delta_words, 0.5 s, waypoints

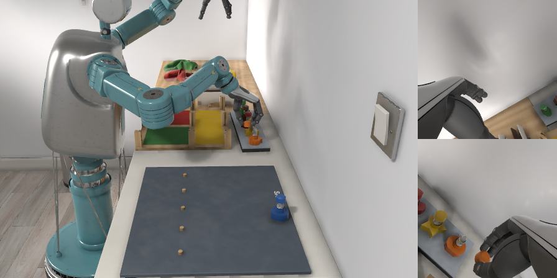R 130 533 1338, 4 100 1, 100 -4 8, 19, tips 15 30 124, 21 64 125, 4 64 125. L 24 239 1756, 0 100 0, -97 0 -25, 96, tips 15 12 123, 21 -106 124, 4 -106 125. Base. Camera 652, 0 41 91, 100 0 0

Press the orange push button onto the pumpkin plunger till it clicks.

R right 30 down 6 away 41 cw 1 close 15t501505499i500496499m500499500 L right 0 tipaway 0 B500500500
